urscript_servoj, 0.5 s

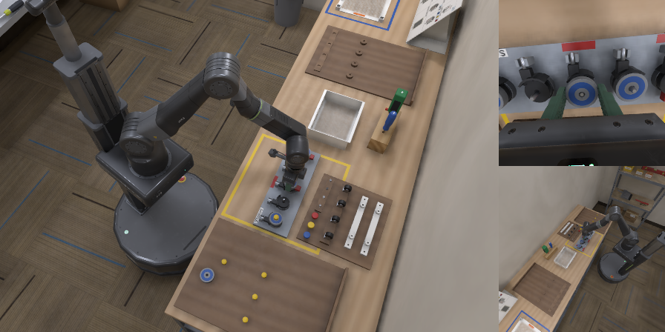R joints -37 52 79 0 49 21, 536 278 843, 0 0 -100, -27 96 0, 49. Torso joints 455. Base. Camera 865 -378 2189, -32 39 -86, 77 64 0
servoj([-0.6445, 0.9040, 1.3798, 0.0043, 0.8591, 0.3643])
rq_move(142)
set_torso([0.455])
set_base([0.000, 0.000, 0.0000])

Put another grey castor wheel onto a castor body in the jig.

servoj([-0.6449, 0.9193, 1.3819, 0.0041, 0.8415, 0.3648])
rq_move(114)
